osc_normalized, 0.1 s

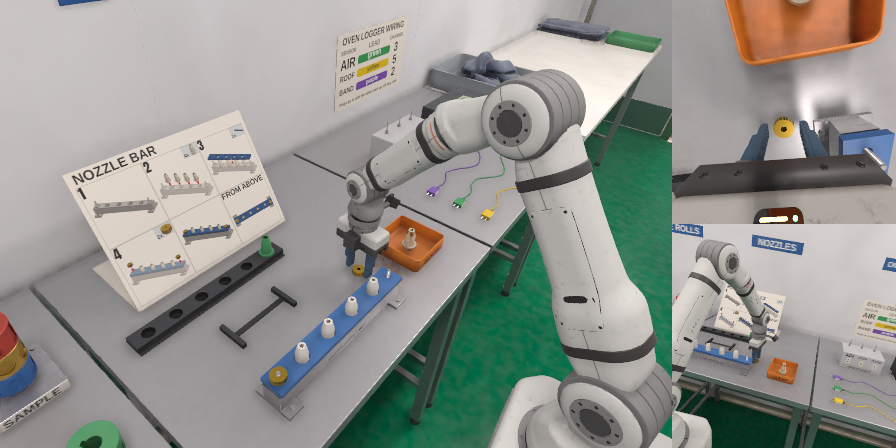R 557 -151 23, 0 0 -100, -99 16 0, 44. Base. Camera 205 504 716, 43 -66 -61, -82 -57 4

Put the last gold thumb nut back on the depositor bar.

[0.002, -0.005, -0.003, 0.000, 0.000, 0.000, 0.21, 0.000, 0.000, 0.000]
